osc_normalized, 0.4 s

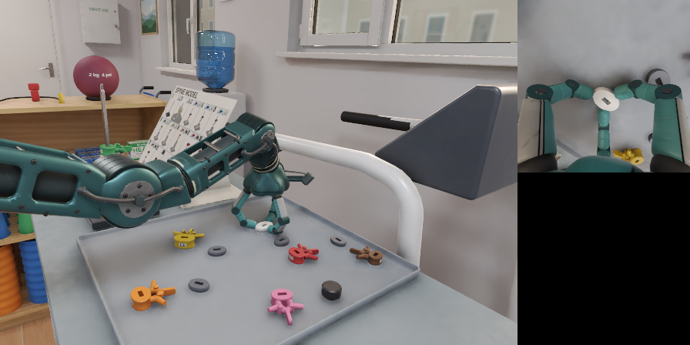R 706 137 862, 0 0 -100, -87 -50 0, 34, tips 0 -25 136, 22 13 136, -22 13 136. Base. Camera 272 -439 1231, 55 77 -31, 82 -57 4

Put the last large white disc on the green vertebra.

[0.001, -0.001, 0.164, 0.000, 0.000, 0.000, 0.58, 0.000, 0.000, 0.000, 0.000, 0.000, 0.000, 0.000, 0.000, 0.000, 0.000, 0.000, 0.000]
